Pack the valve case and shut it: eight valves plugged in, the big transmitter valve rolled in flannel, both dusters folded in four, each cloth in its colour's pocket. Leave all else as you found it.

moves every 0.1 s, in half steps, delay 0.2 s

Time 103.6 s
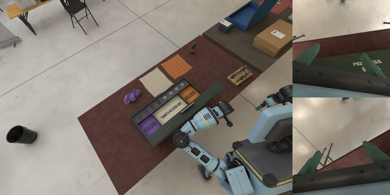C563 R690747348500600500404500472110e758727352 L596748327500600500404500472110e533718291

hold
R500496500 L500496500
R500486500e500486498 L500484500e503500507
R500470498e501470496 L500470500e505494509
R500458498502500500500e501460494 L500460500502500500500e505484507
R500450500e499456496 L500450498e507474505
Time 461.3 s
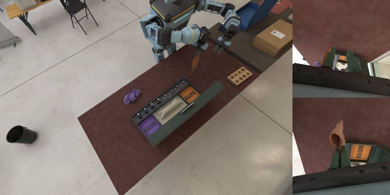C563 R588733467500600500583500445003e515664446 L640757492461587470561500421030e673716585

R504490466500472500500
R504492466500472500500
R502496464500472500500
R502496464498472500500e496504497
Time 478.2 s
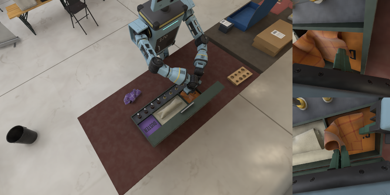C563 R569784400500600500579500561003e499705421 L582803413480584449592534521000e607740515

L506504487
L506504487
L506504487
L508504487
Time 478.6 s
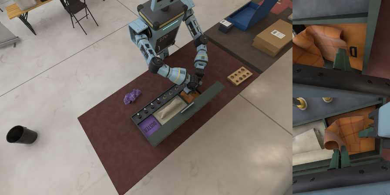C563 R569784400500600500579500561003e499705421 L583803411480584449592534521000e605739513

L506504487
L506506489
L506506489
L508506489
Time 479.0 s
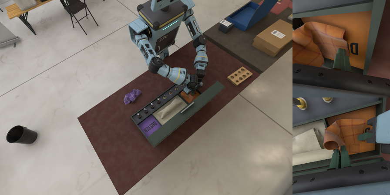C563 R569784400500600500579500561003e499705421 L584803408480584449592534521000e602738511

L506506491
hold
hold
hold
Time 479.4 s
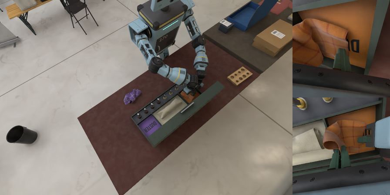C563 R569784400500600500579500561003e499705421 L585803406480584449592534521000e599737508

hold
L504506499
L505506497498500500500
L507506493
L510504492496500497500
L510504492
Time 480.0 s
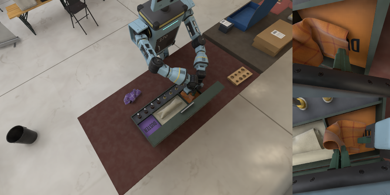C563 R569784400500600500579500561003e499705421 L585803405480583448592534521000e598737508

L508504491496500497500
L508504489494500497500
L508504491
L507504493496498497500
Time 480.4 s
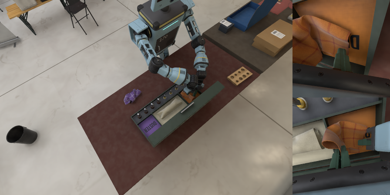C563 R569784400500600500579500561003e499705421 L587803404481582446592533520000e597737507

L505504495
hold
L502504498
hold
